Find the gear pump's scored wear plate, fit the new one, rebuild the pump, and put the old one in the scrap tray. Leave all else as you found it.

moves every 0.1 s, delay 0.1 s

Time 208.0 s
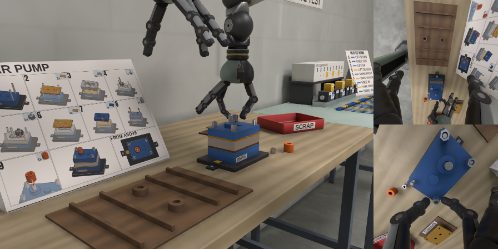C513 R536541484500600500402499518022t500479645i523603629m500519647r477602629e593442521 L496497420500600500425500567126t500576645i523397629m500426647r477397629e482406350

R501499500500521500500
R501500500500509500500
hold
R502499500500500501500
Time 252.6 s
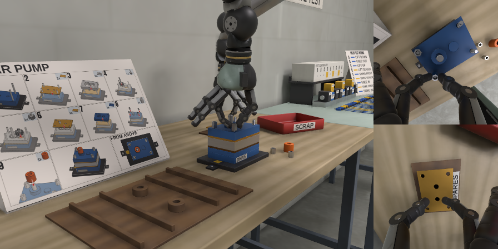C513 R537553547500600499575500434024t500478645i523603629m500520647r477602629e596439523 L532541456498599514592496538009t500513645i523397628m500487645r477396628e489425405

L501499498501446492500
L500499499500446493500
L500499499500447493500
L500498499501445493500t500499500
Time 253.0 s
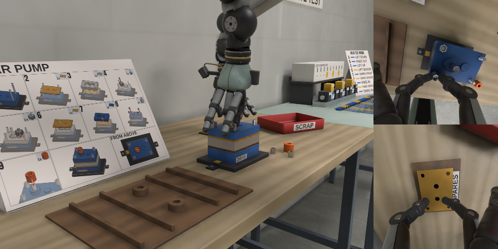C513 R536553547500600499575500434024t500478645i523603629m500520647r477602629e596439523 L532541456498599513533488594009t500514645i523397628m500487644r477396628e487431401

L500498499501445493500e498511494
L500499499501445493500t500498500
L500499500501447493500t500496499
L500499500501446493500t500494498
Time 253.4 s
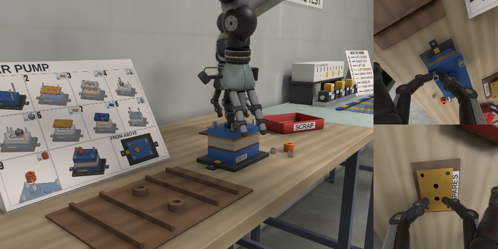C513 R537553547500600499575500434024t500478645i523603629m500520647r477602629e596439523 L531540456498599513452488587010t500515646i523397628m500488644r477396628e487437397

L500500500501445493500t500493497
L500500500501445493500e500513494
L500499499501446492500
L500499499501446492500t500500499
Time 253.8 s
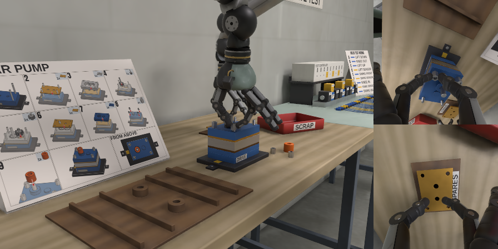C513 R537553547500600499575500434024t500478645i523603629m500520647r477602629e596439523 L530541456499599513403496523009t500513645i523397628m500487645r477396628e487443394

L500499499501445493500e501510496
L500499499501445493500
L500500499501446493500t500499500
L500499499500446493500t500498500e500501500
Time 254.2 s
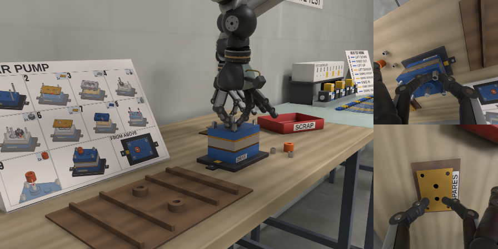C513 R537553547500600499575500434024t500478645i523603629m500520647r477602629e596439523 L530541455500599513418507443010t500514645i523397628m500487645r477396628e487449392

L500498498500446493500t500496501e500496503
L500499498501446493500e500500499
L500500498501449493500e499497500
L500500498501460494500t500499498
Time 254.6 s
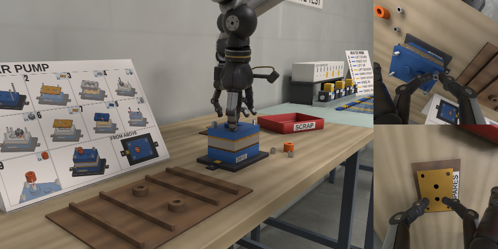C513 R537553547500600499575500434024t500478645i523603629m500520647r477602629e596439523 L531541454499599514487513402010t500514646i523397628m500487645r477396628e487447392

L500500498500476497500t500498497
L500500498500489499500
Lt500496496
Lt500495496
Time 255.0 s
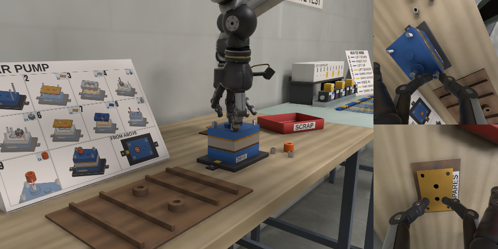C513 R537553547500600499575500434024t500478645i523603629m500520647r477602629e596439523 L531541454499599514519514403010t500515645i523397628m500487644r477396628e487448392

Lt500493497
Lt500494499m500506498
Lt500499500m500502499
L501499498t500501500m500500499
L500499499500501500500t500502500m500500499
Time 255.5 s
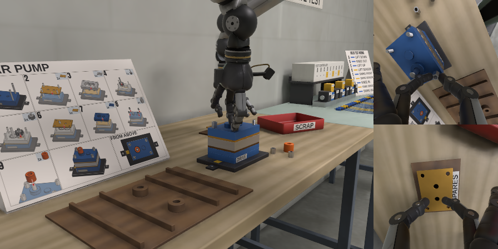C513 R537553547500600499575500434024t500478645i523603629m500520647r477602629e596439523 L531541454499599514519514403010t500514644i523397628m500486645r477396628e487448392

L500499499500502500500t500502500m500500499
L500497499500506501500t500502500m500499500
L501495498500513502500t500502500
L501495499500530504500e498489503
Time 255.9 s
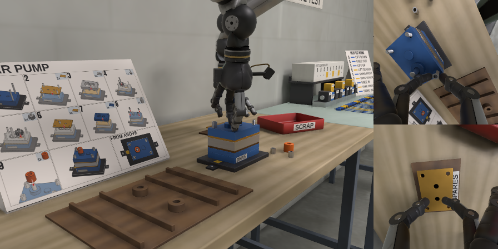C513 R536553547500600499575500434024t500478645i523603629m500520647r477602629e596439523 L531540454499599514512514402014t500516644i523397628m500485644r477396628e487447392

L500496499499547506500t500503500m500499501e498485505
L500500499499554507500m500498501r500501501e500489506
L501503500499556508500i500501501m500497502
L501503500500555508500t500502500e500489507
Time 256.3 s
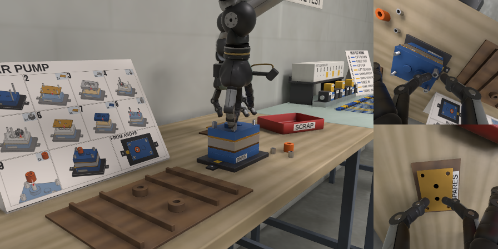C513 R537553547500600499575500434024t500478645i523603629m500520647r477602629e596439523 L530540454500599513444511418018t500519644i523397628m500484645r477397628e486442394

L500502499500555507500t500501501
L500501499499556507500
L500500499499555508500
L500499500500555508500m500499500e502485509
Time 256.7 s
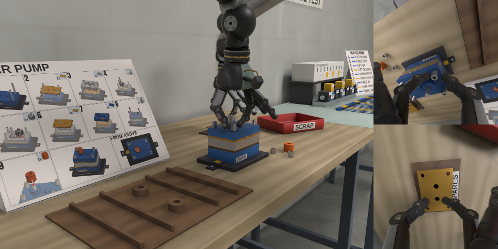C513 R537553547500600499575500434024t500478645i523603629m500520647r477602629e596439523 L530541455499599513401501487021t500520645i523397629m500482646r477397629e486437397

L502499500500555507500
L501499500499556508500
L501499499499555508500e503485510
L501499499499555507500
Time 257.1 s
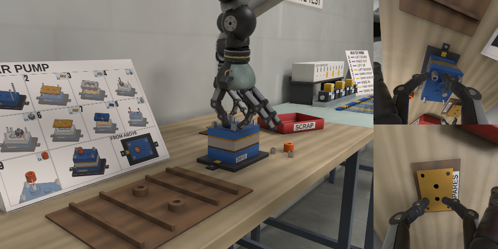C513 R537553547500600499575500434024t500478645i523603629m500520647r477602629e596439523 L531541456498599513425490565022t500520645i523398629m500481647r477397629e488430401

L501499499499555507500
Re496502497 L501500499500554507500e504485509
L501500499500556508500
L502499499500555508500e504490508
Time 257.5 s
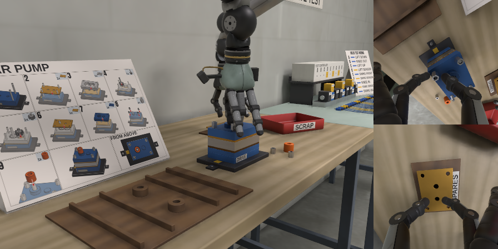C513 R537553547500600499575500434024t500478645i523603629m500520647r477602629e596439523 L531541456498599513500487599022t500520645i523398629m500481647r477397629e489423405

L502499499499555507500e501498502
L502499498499555507500e499501498
L501499498500555507500e499501499
L501499498500555508500e500501501
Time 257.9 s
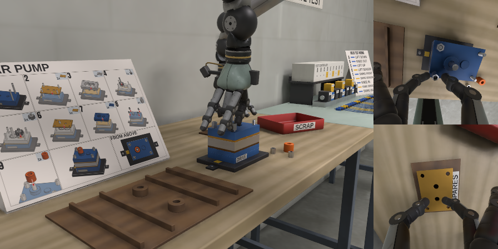C513 R537553547500600499575500434024t500478645i523603629m500520647r477602629e596439523 L532540455498599514575492565022t500520645i523398629m500481647r477397629e490422406

L500499498499555508500e500500500
L500499499499555507500
L501500499500552507500
L501500499500538505500
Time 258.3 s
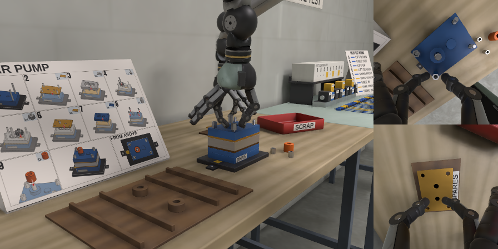C513 R536553547500600499575500434024t500478645i523603629m500520647r477602629e596439523 L532541454499599514599503488022t500520645i523398629m500481647r477397629e491420407

L501499499500521503500
L501498499500509501500
hold
hold
